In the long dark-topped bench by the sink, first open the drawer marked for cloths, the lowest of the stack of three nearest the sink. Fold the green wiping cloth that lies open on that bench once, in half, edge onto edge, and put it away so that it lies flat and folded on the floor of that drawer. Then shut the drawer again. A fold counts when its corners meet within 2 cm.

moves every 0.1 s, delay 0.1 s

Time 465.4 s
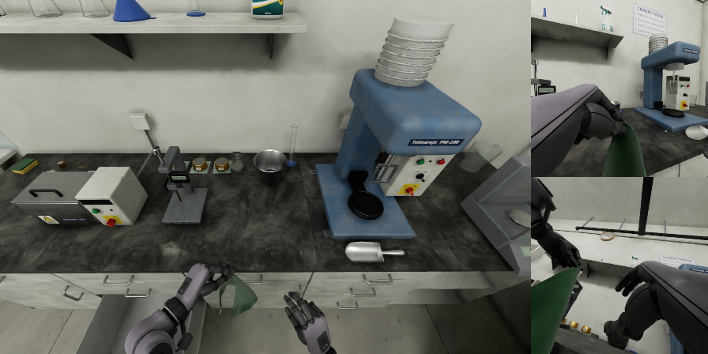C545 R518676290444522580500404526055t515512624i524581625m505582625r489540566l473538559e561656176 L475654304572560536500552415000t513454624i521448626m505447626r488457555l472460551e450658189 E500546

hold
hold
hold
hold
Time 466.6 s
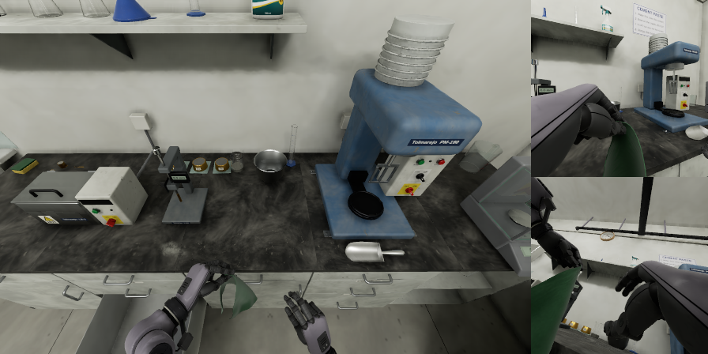C545 R518676290444522580500404526055t515512624i524581625m505582625r489540566l473538559e561656176 L475654304572560536500552415000t513454624i521448626m505447626r488457555l472460551e450658189 E500546

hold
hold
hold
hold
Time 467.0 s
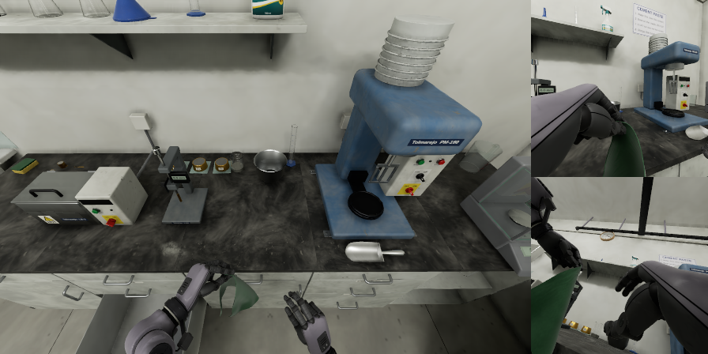C545 R518676290444522580500404526055t515512624i524581625m505582625r489540566l473538559e561656176 L475654304572560536500552415000t513454624i521448626m505447626r488457555l472460551e450658189 E500546

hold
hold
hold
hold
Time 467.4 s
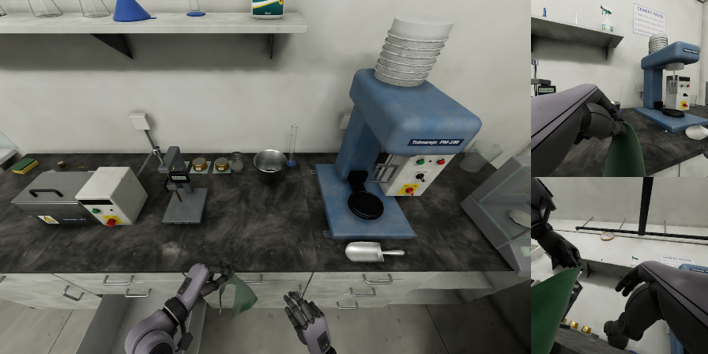C545 R518676290444522580500404526055t515512624i524581625m505582625r489540566l473538559e561656176 L475654304572560536500552415000t513454624i521448626m505447626r488457555l472460551e450658189 E500546

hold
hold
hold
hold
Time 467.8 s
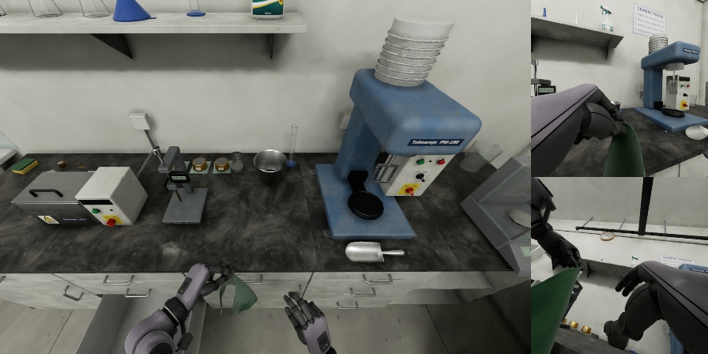C545 R518676290444522580500404526055t515512624i524581625m505582625r489540566l473538559e561656176 L475654304572560536500552415000t513454624i521448626m505447626r488457555l472460551e450658189 E500546

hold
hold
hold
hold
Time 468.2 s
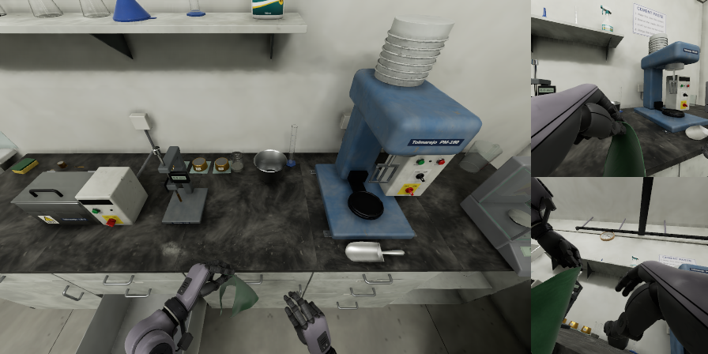C545 R518676290444522580500404526055t515512624i524581625m505582625r489540566l473538559e561656176 L475654304572560536500552415000t513454624i521448626m505447626r488457555l472460551e450658189 E500546

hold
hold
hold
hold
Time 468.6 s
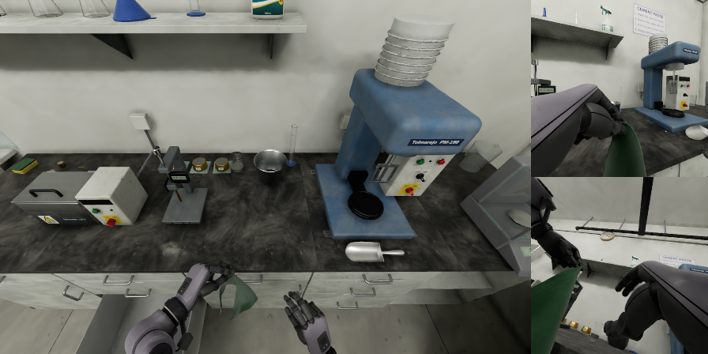C545 R518676290444522580500404526055t515512624i524581625m505582625r489540566l473538559e561656176 L475654304572560536500552415000t513454624i521448626m505447626r488457555l472460551e450658189 E500546

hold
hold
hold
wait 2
B500495500
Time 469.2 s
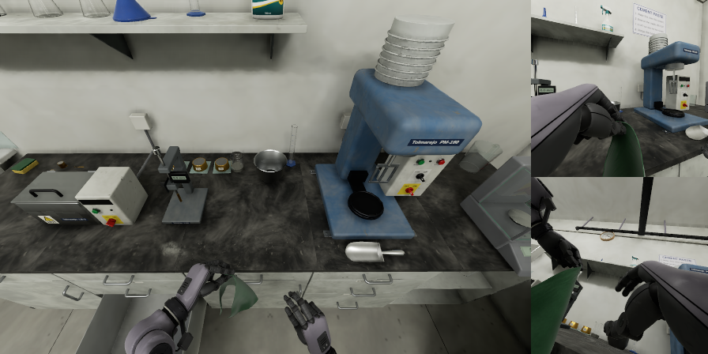C545 R518676290444522580500404526055t515512624i524581625m505582625r489540566l473538559e561656176 L475654304572560536500552415000t513454624i521448626m505447626r488457555l472460551e450658189 E500546

B500484500
B500469500
B500455500
B500445500
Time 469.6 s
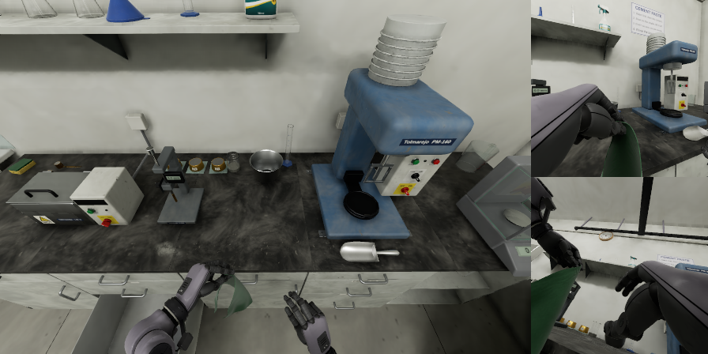C545 R518676290444522580500404526055t515512624i524581625m505582625r489540566l473538559e559656176 L474653304572560536500552415000t513454624i521448626m505447626r488457555l472460551e448658189 E500546

B501440500
B501441500
B500449500
B500462500
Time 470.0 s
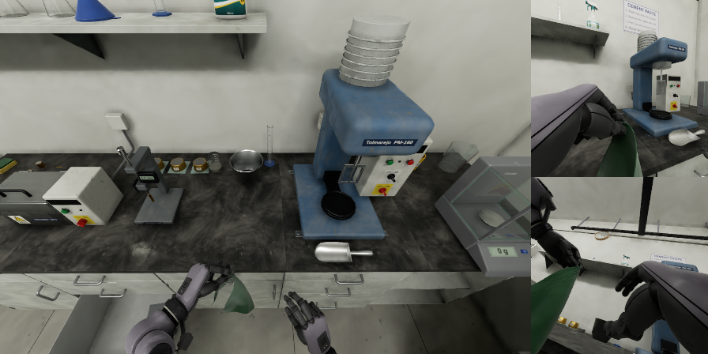C545 R519676290444522580499404526055t515512624i524581625m505582625r489540566l473538559e558656176 L475654304572559536500552415000t513454624i521448626m505447626r488457555l472460551e447659189 E500546

B500476500
hold
hold
hold
